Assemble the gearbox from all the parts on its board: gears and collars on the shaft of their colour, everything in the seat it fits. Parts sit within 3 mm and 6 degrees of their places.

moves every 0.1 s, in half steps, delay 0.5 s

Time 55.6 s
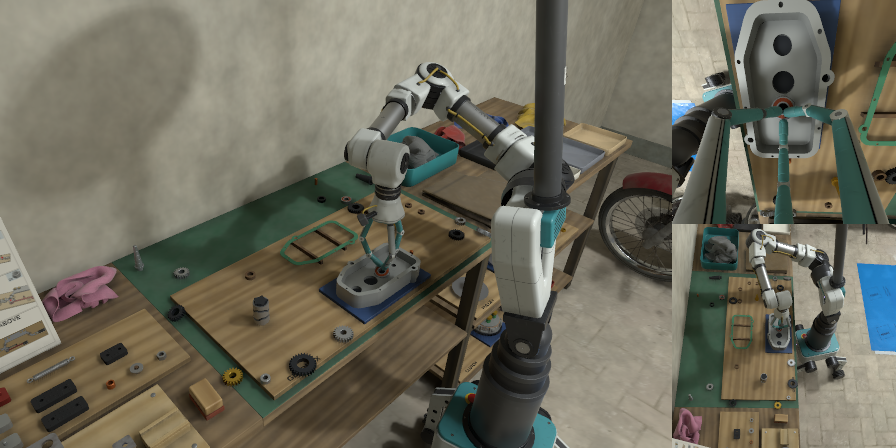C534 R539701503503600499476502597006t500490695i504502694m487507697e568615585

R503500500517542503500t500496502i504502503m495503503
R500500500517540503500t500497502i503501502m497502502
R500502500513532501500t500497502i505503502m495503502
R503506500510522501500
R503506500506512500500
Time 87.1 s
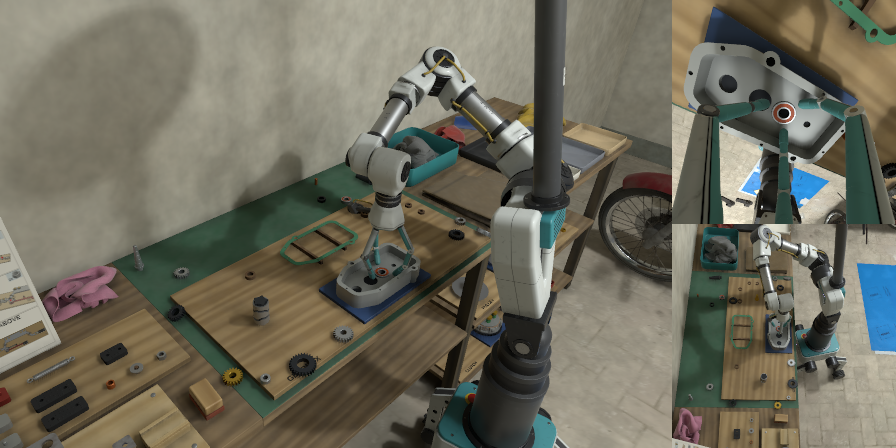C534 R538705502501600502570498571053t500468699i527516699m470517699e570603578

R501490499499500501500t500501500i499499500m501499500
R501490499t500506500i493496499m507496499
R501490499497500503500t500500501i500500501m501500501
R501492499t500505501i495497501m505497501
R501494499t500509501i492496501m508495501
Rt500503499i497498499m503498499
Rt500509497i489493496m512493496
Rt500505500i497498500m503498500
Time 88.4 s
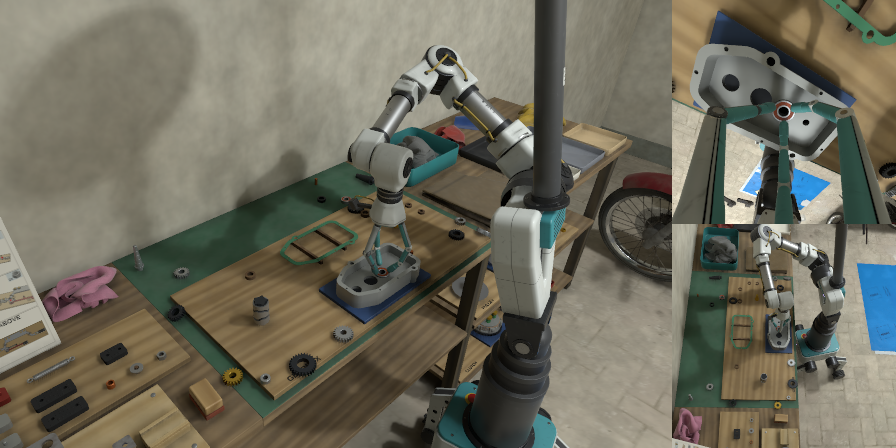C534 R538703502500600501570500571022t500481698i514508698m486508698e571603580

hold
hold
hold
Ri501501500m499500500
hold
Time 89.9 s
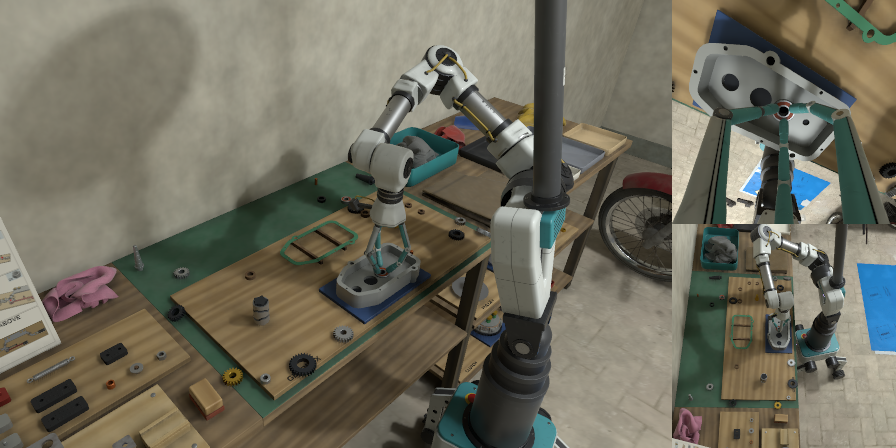C534 R538703502500600501570500571018t500484700i513508700m487508700e571603580

R500492497
R501476499t500498500i502500500m498501500e513490507
R500444500t500498500i502501500e524478510
R500416506t500498500i502501500m498501500e537470514
R496418524500500500500t500498500i502501500m498501500e544478527
R492440551t500497500i502502500m498501500e548494542
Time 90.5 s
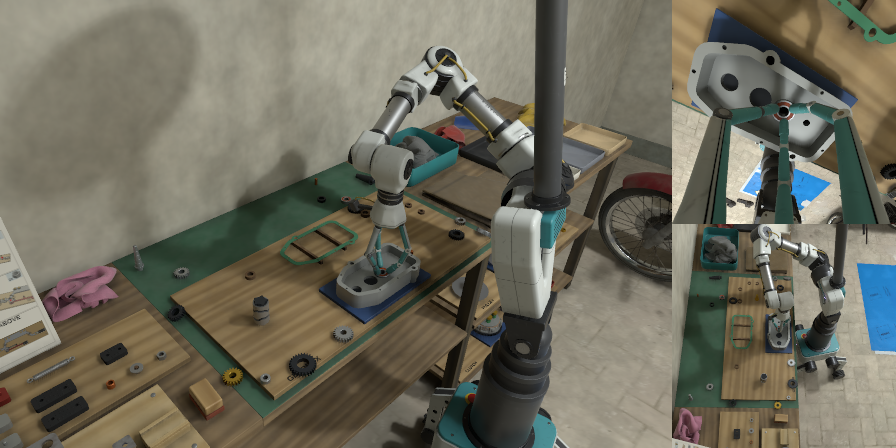C534 R538704502500600500571500571018t500485699i513508699m487508699e571603579

R486462576t500497500i503502500m497502500e551510557
R483476591e554518562
R482484598t500497500i503501500m497502500e554524562
R479490600i502501500e552526558
R478496599t500497500i502501500m498501500
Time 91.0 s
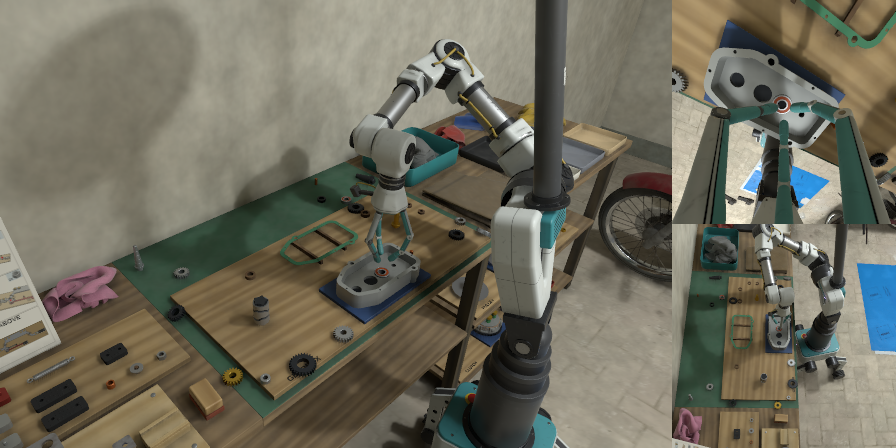C534 R538693504500600500570500571023t500482700i516509699m484509699e576599581

R478504599i502501500m498501500
R478514599
R478522602t500499500i501501500
R479524600
R478522599t500499500i501501500m499500500e535534535
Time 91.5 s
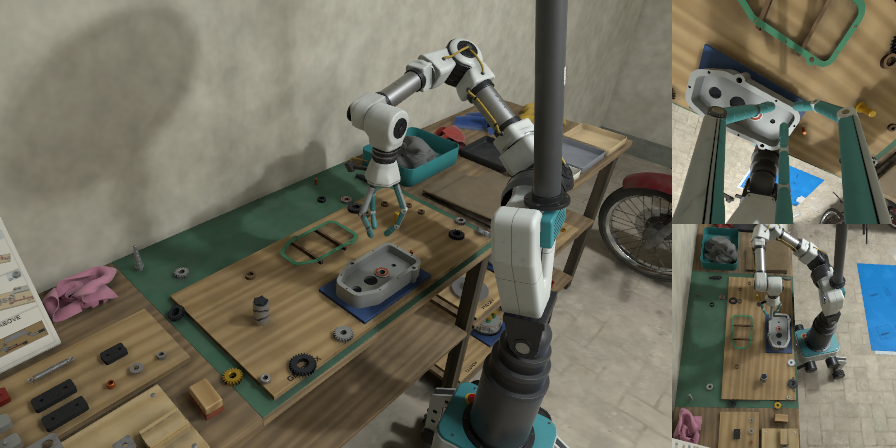C534 R534687522500600500570500571033t500477700i520511700m480512699e588602593

R476520600e534532531
R475520602t500499500m499501500e530530527
R476520600e528530525
R476518600t500499500i501500500m499501500e525528523
R478516599e518528518
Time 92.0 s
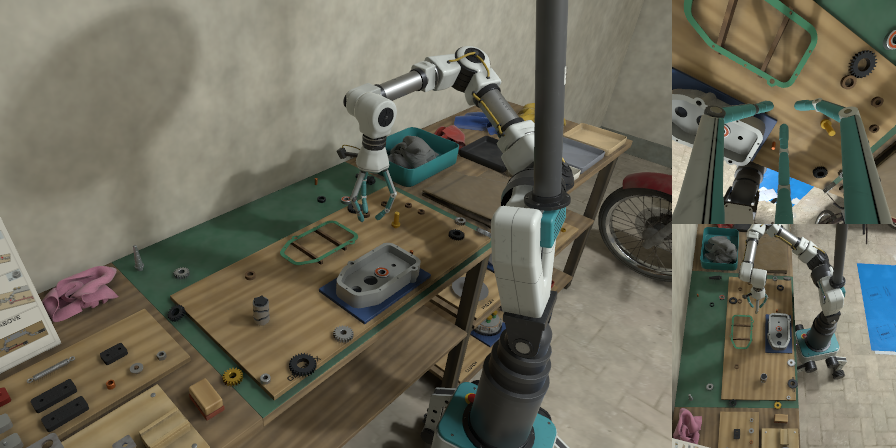C534 R530691544500600500570500571038t500475700i522513700m478513699e596609603

R476518598t500499500i501501500e516528518
R475518599m499500500e511528514
R475520602t500499500i501501500e507528513
R475522599
R480526593
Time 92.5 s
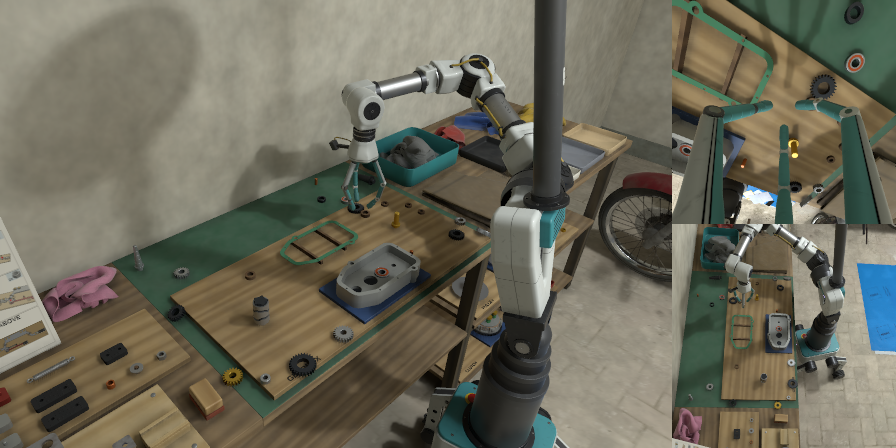C534 R524695566500600500570500571040t500473700i523513700m477513700e603615608

R483538582
R486550568
R492554545
R496546521
R500528506
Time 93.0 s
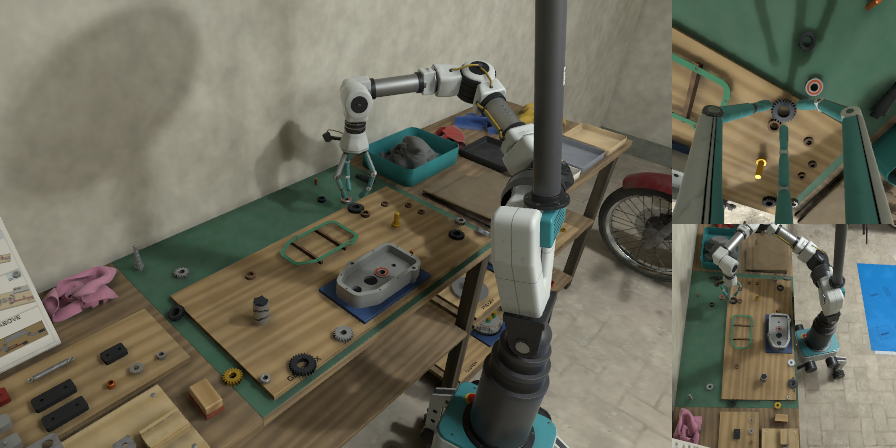C534 R519700588500600500570500571043t500472700i524514700m476514700e605621611

hold
hold
hold
hold
hold
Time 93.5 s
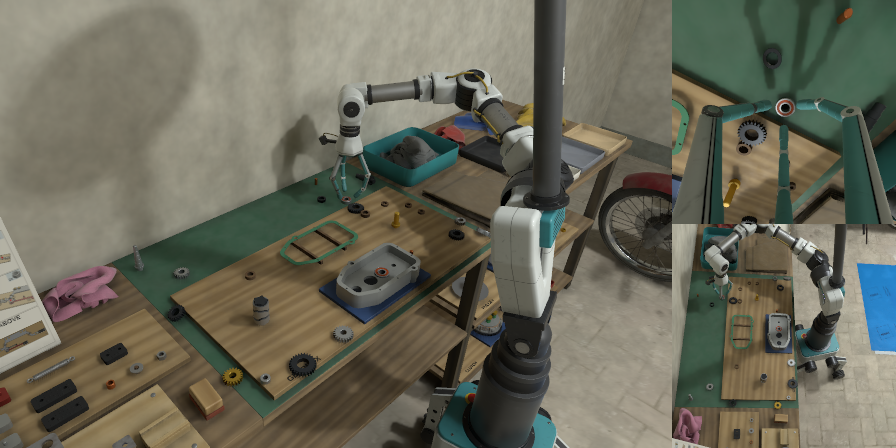C534 R516710602500600500570500571043t500472700i524514700m476514700e605627613

hold
R500496497
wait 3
R501498496
R503500497
R503502497
R503504497
R503504497t500501500i499499500
hold
R501502499
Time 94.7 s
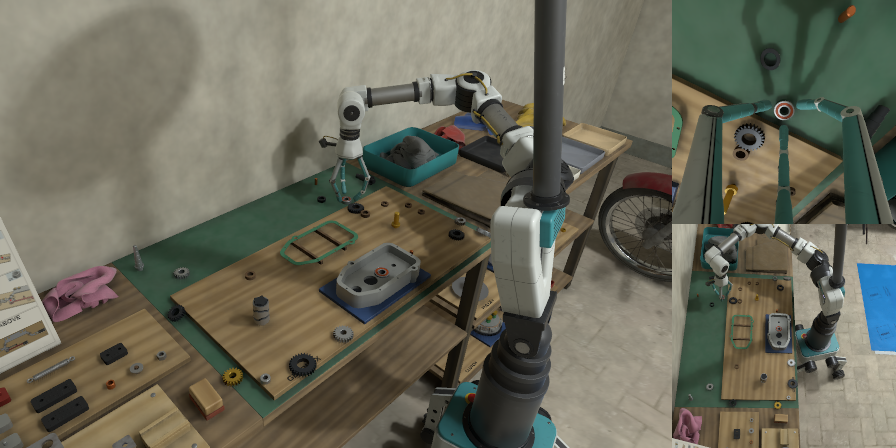C534 R516712602500600500570500571043t500472700i524514700m476514700e604628613

hold
R500500497
hold
hold
R500500497500500500500
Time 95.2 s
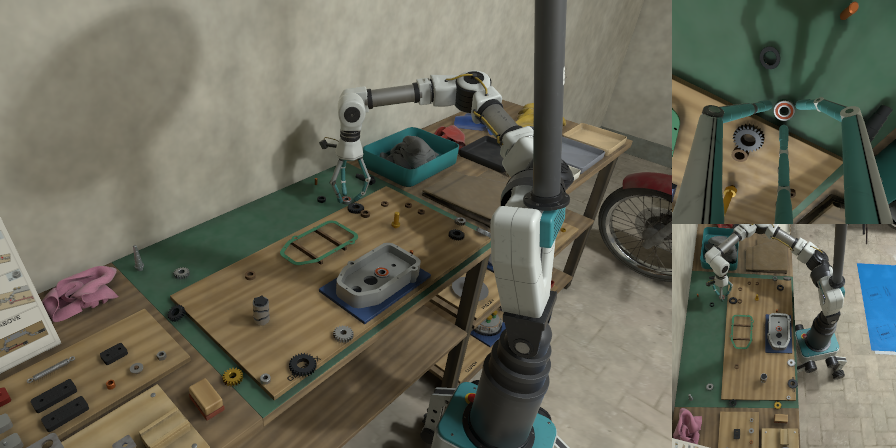C534 R517713602500600500570500571042t500473700i524514700m476513699e605628614

hold
R500502500
R500502500
R500502500501500499500
R500502497m499501501
hold
R501498496500498500500m499501501
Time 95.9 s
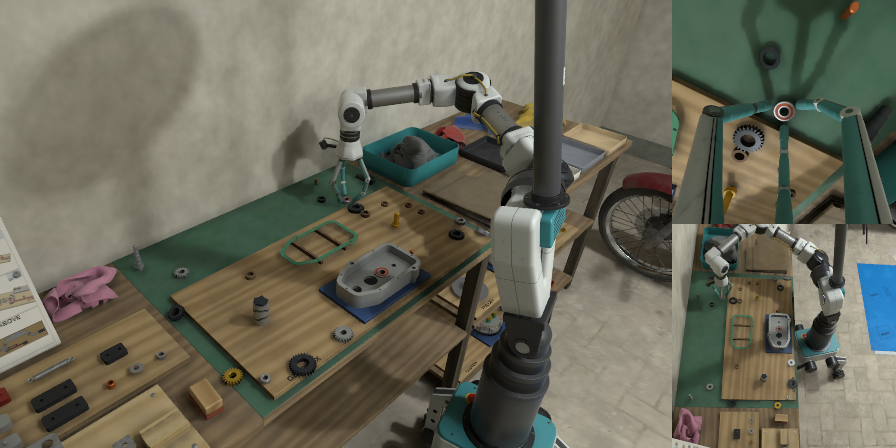C534 R517713602500600500570500571041t500473700i523514700m477514699e604628613

hold
hold
Rm498500500
hold
hold
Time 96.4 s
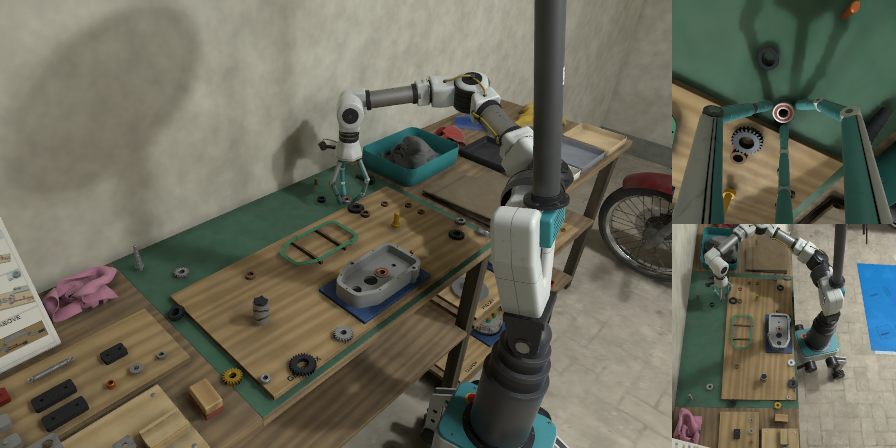C534 R516714602501600500570499571041t500473700i524514700m477514700e604629613

R500500497500502500500m497500500
hold
hold
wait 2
Rt500506500i495497500m503497500
Rm504497500
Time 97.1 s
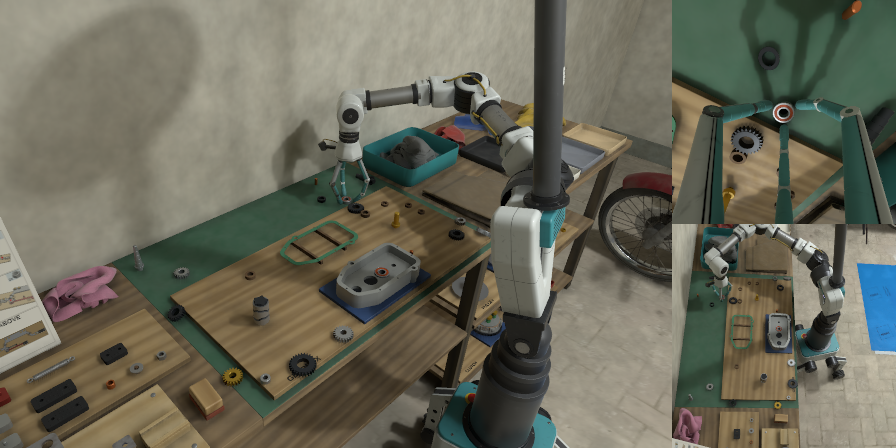C534 R516714602501600500570499571041t500473700i523514700m477514700e604629613

Rt500506500i495497500
Rt500501500i499500500m504498500
Rm501500500
Rt500507498i491494497m508496498
Rt500513496i484490494m514492495
Ri486491495m513493495
Rt500512497i485490495m515492495
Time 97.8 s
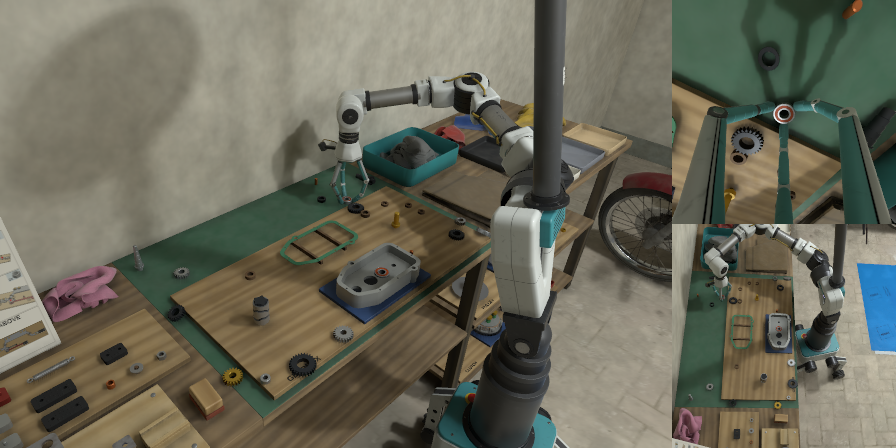C534 R516714602501600500570499571033t500478700i520512700m480511699e604629613

hold
Rt500509497i488493496m511494496
Rt500503499i496498499m504498499
Rt500499500i500501500m499500500
Rt500499500i501500500m499500500
Rt500498500i502500500m499501500
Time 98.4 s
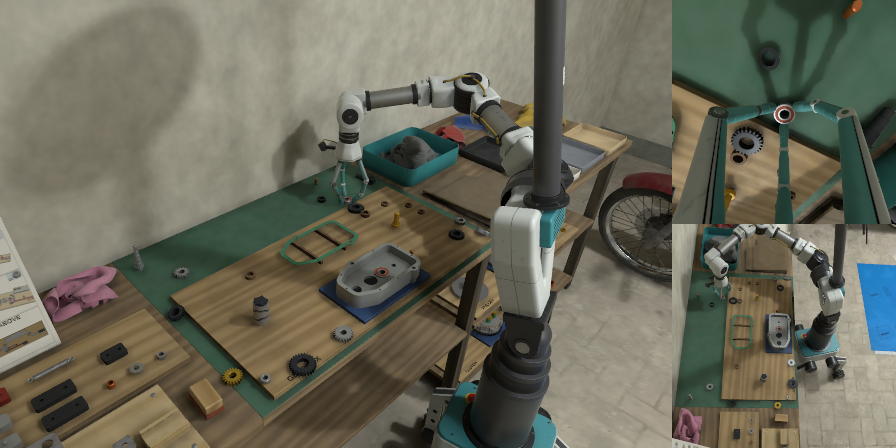C534 R516714602501600500570499571029t500480699i519511699m481511699e604629613

Rt500498500i502501500m498501500
Rt500498500i502501500m498501500
Rt500498500
Rt500498500
hold
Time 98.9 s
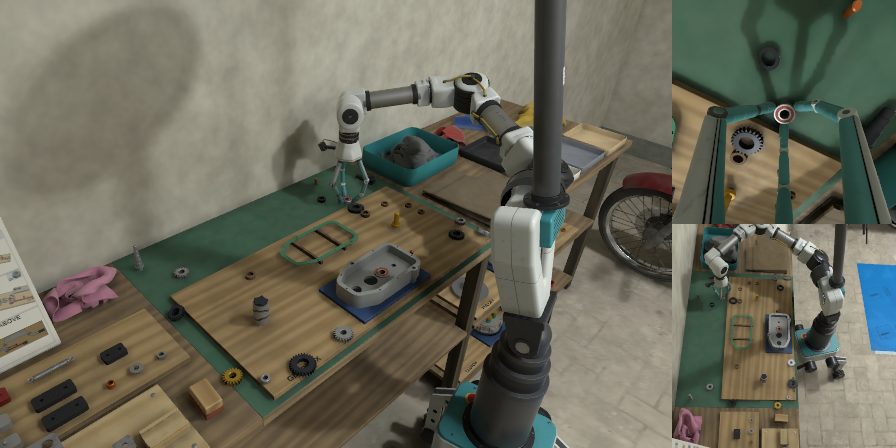C534 R516714602501600500570499571033t500478699i520512700m479512699e604629613

hold
R501496499
R501494499
hold
R501494499
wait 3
Rt500505500i495497500m504498500
hold
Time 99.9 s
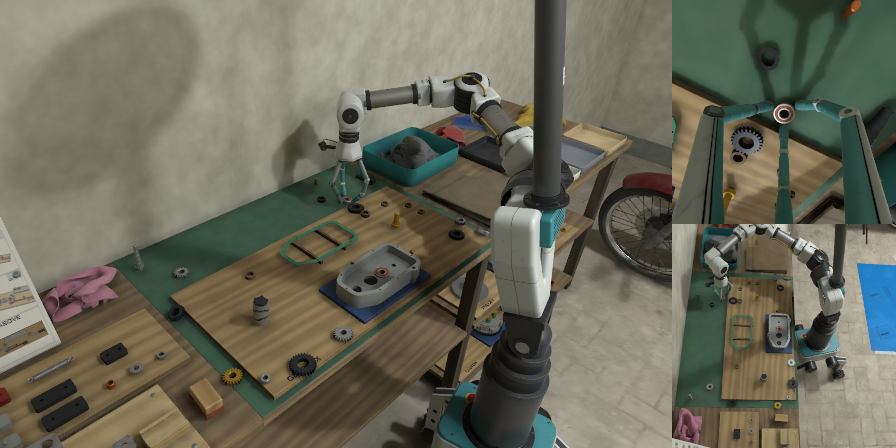C534 R516714602501600500570499571039t500475699i523513700m477513700e604629613

Rt500505500i495497500m504498500
Rt500501499i498499499m502499499
Rt500507498i490494496m510494497
Rt500513496i482490493m517490494
Rt500517495i478488492m521488492
Rt500515495i481489493m519489493
Rt500508497i486492495m514492495
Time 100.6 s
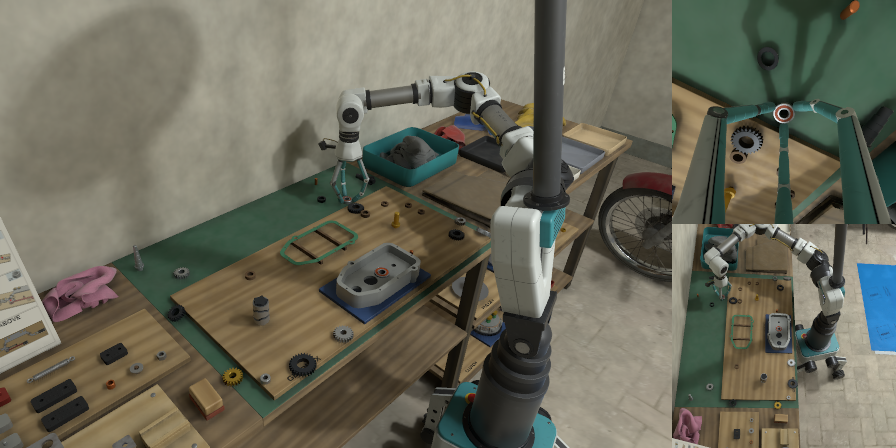C534 R516714602501600500570499571032t500478700i519511700m480512700e604629613

Rt500509497i484491494m516492494
Rt500510497i483490494m517491494
Rt500511497i482490494m518491494
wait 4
R500504497t500509497i484491494m516492494
Rt500502500i493497498m507497498
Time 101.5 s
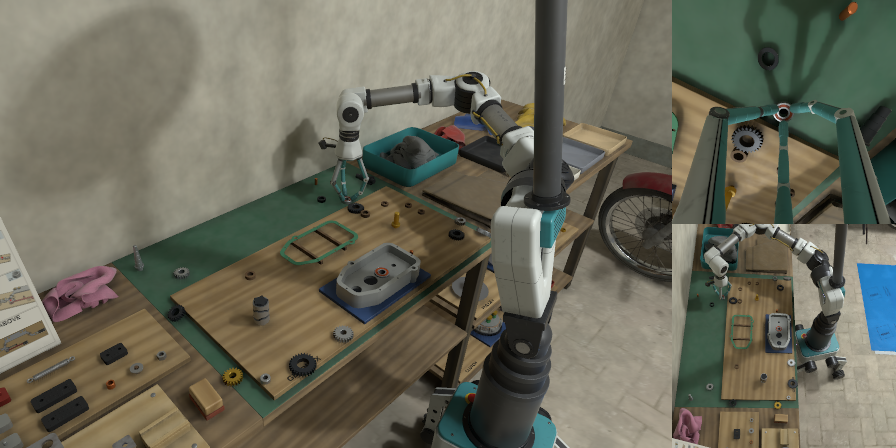C534 R516713602501600500570499571021t500484698i515508698m484509698e604628613

Rt500493502i504503501m497502501
Rt500490502i508505501m494504501
Rt500488502i509505501m493505501
Rt500491501i506503501m494504501
Rt500499500i501501500m498501500
Ri499500500m501500500
Rt500502500
R501498499t500501500
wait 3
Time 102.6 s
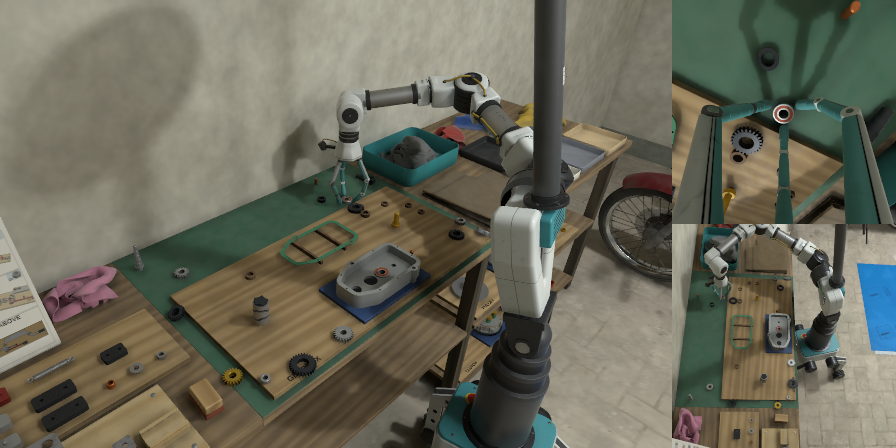C534 R516714602501600500570499571042t500472700i523513699m476514699e604629613

hold
R500500497
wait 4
Rt500505500i496498500m504498500
hold
Rt500505500i497498500m504497500
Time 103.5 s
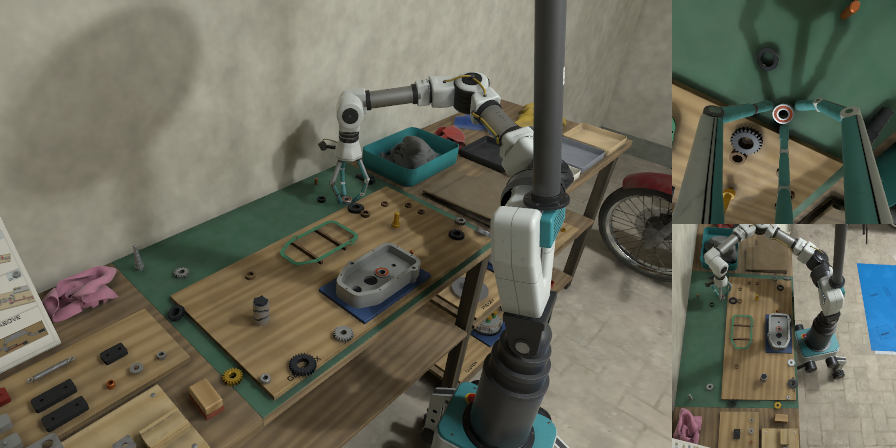C534 R516714602501600500570499571039t500474700i522513699m478513699e604629613

Rt500501500i496498500m499500500
Rt500504499i496497499m504497499
Rt500508497i491494497m510494497
Rt500506498i494496498m509495498
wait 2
R503490497
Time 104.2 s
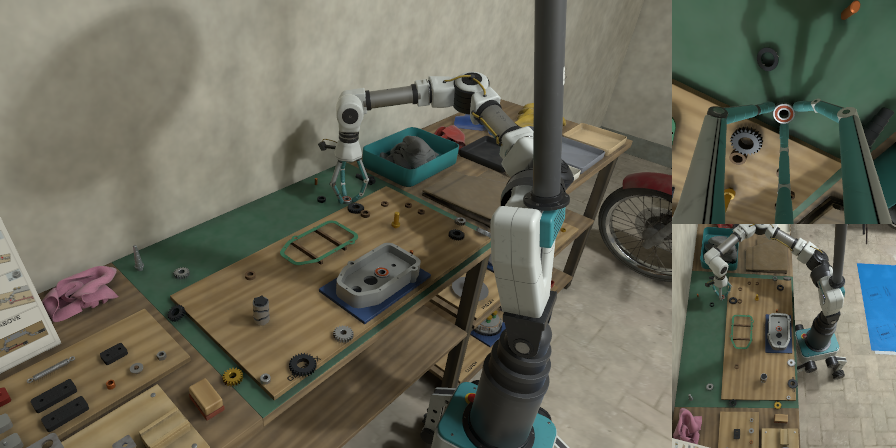C534 R516714602501600500570499571032t500478700i519512699m480512700e604629613

R501480499
R501462499e501484496
R500444497
R501430484
R504426467
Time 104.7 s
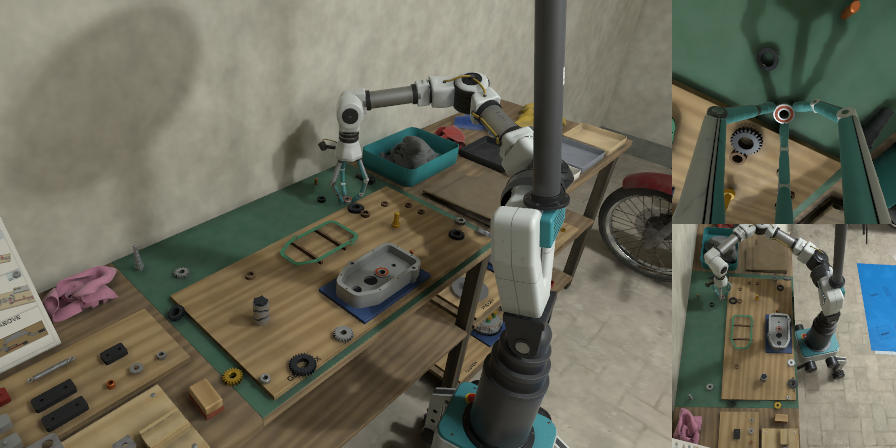C534 R516714602501600500570499571031t500479699i519511699m481512700e604629613

R506430446
R510438428
R513444414501500499500
R514448407i493497498
R513456405500500497500e486470483
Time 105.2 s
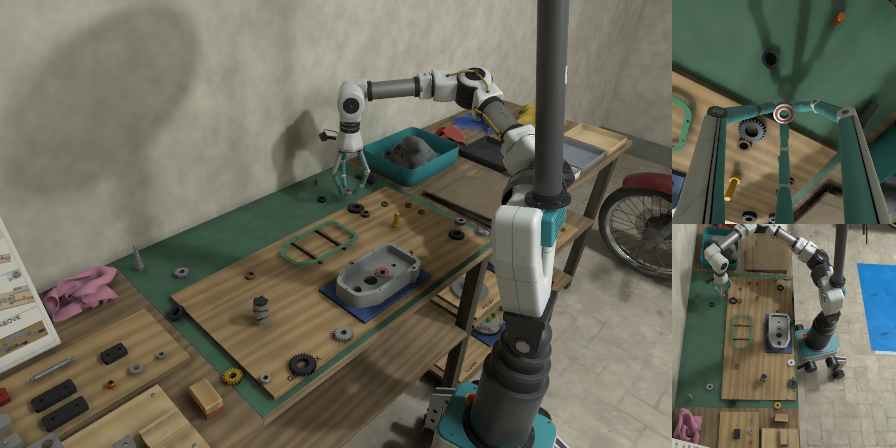C534 R517705602501600500570499571031t500479699i519511699m481512700e604625613

R514466404e484470482
R514478404
R515488400
R515492400
R515496397
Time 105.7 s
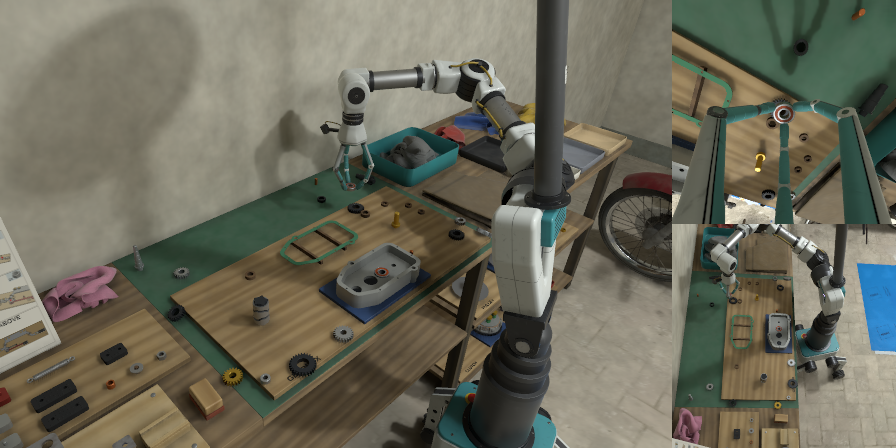C534 R518693586501600501570499571031t500479699i519511699m481512700e604618610

R514496398
R513498400
R511498398e463482472
R511498395
R514498395
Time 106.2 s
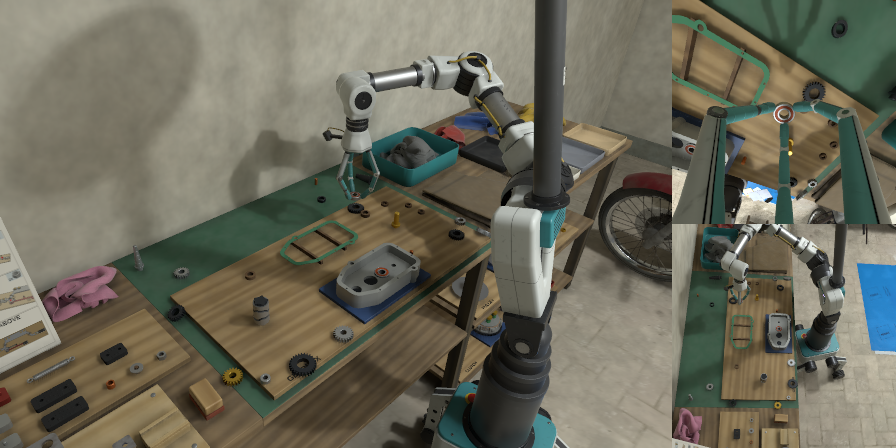C534 R521689565502600501570498571031t500479699i519511699m481512700e600613606

R518498397
R518498400
R517498398
R513496400t500504499m509496497e456482453
R510496400e455482449
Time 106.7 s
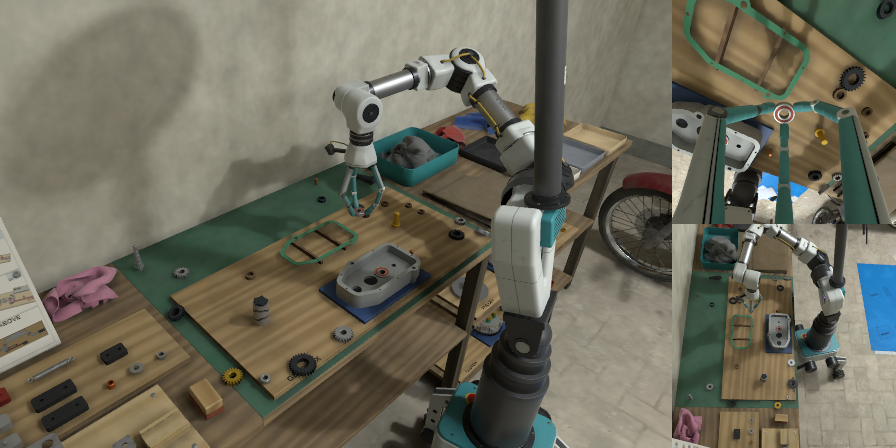C534 R524689544502600501570498571031t500479699i519511699m481512700e592608600

R510496402e456482448
R514498401e458484446
R514500401
R514504404
R513514414
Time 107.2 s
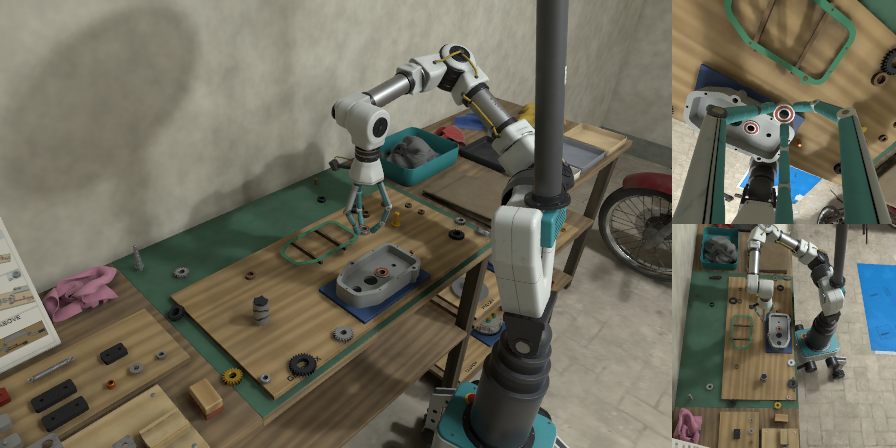C534 R526689523502600501570498571030t500479699i519511699m481512700e582604591

R513528431
R510542453
R506550475
R504546487
R504538493
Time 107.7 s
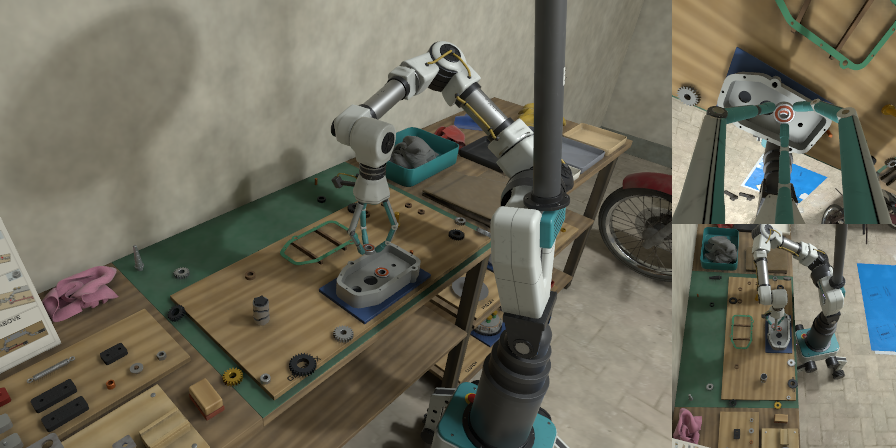C534 R529689505502600501570498571030t500479699i519511699m482512699e573600579

R501528496
R500520497
R500514497
Re499502499
R501504496
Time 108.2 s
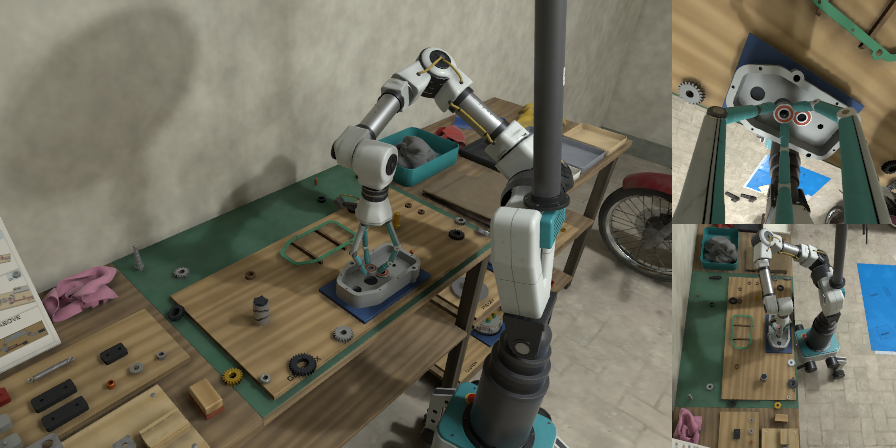C534 R530699495502600500570498571030t500479699i519511699m482512699e566602572

hold
hold
hold
hold
R501500496i492497497m507495497
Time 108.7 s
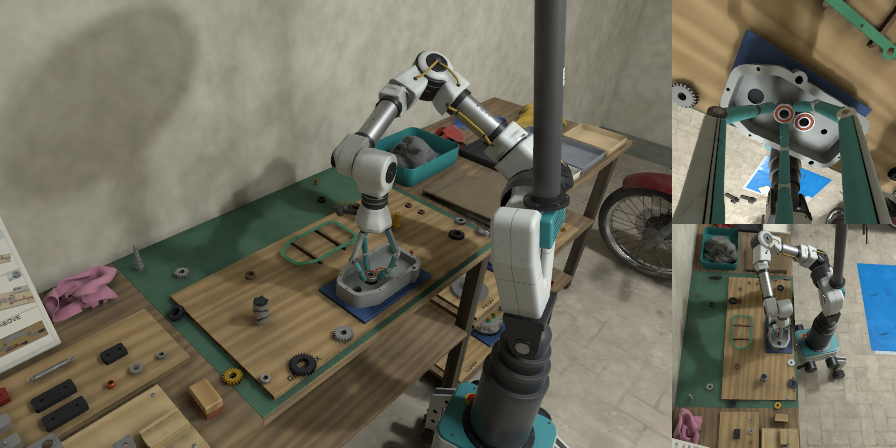C534 R530703495502600500570498571030t500479699i519511699m482512699e565604572

R503502494503500500500
hold
R503502494
R501500496501500501500
R503500497
hold
Ri493496498m509497497
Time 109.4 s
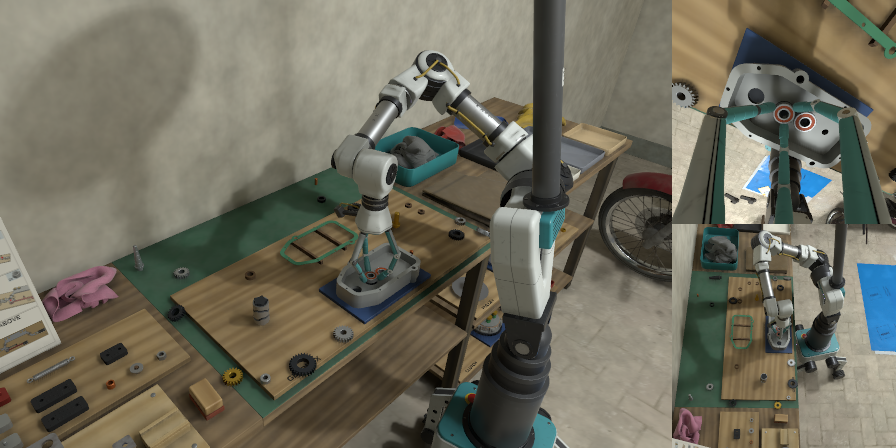C534 R530703494502600500570498571030t500479699i518511699m481511699e564604571

hold
hold
hold
hold
hold
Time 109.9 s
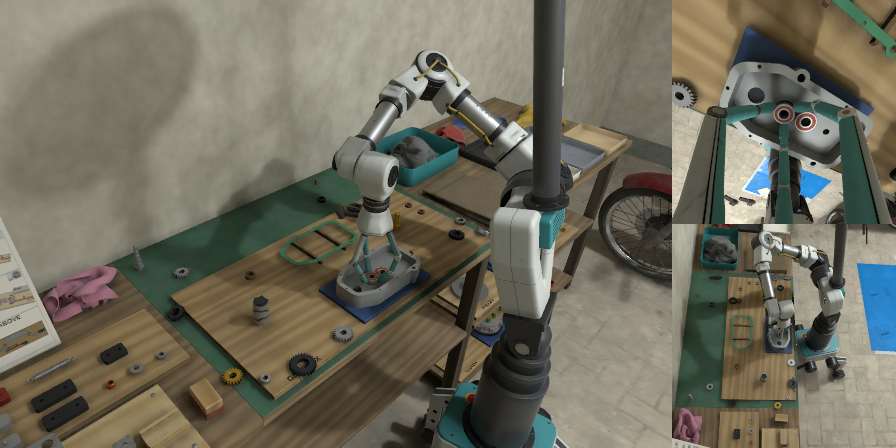C534 R531704494502600502570498571030t500479699i518512699m481511699e564604570

R501500499m507496498
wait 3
R500498497499500501500
R501498499499500504500
hold
R501498499
hold
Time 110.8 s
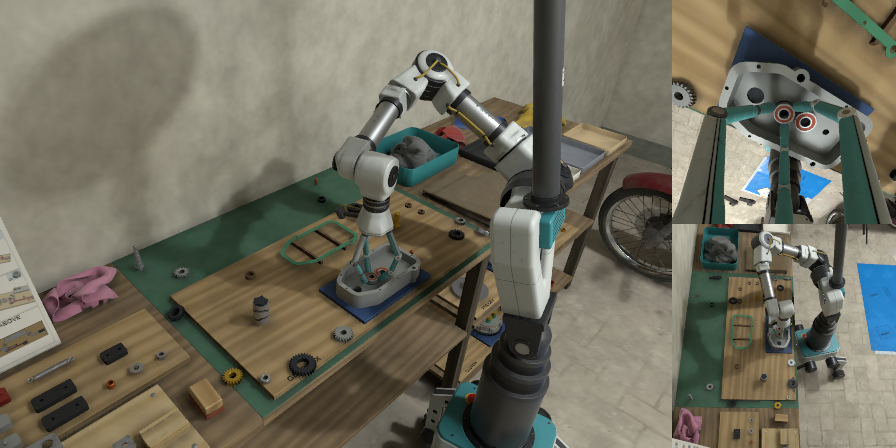C534 R531704494502600502570498571030t500479699i519511699m481512699e564604571

hold
hold
hold
R500500497
R499502496
hold
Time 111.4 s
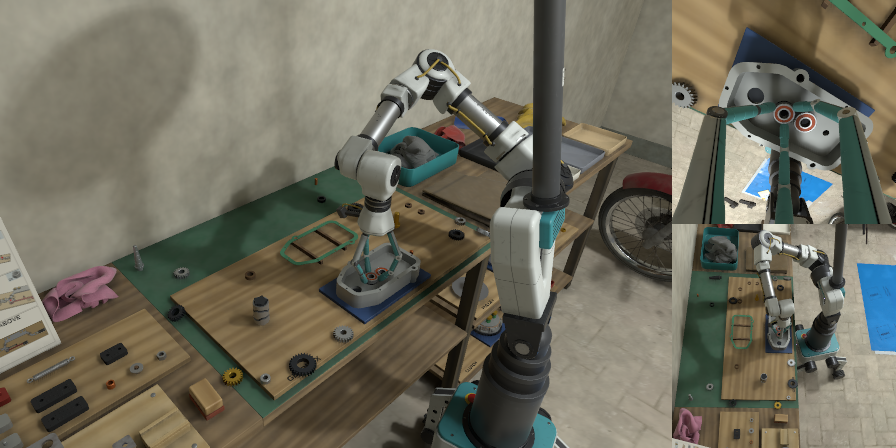C534 R531704494500600501570499571030t500479699i519511699m481512699e565603571

R500502497
R501502496
R503502497
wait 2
R500500497
hold
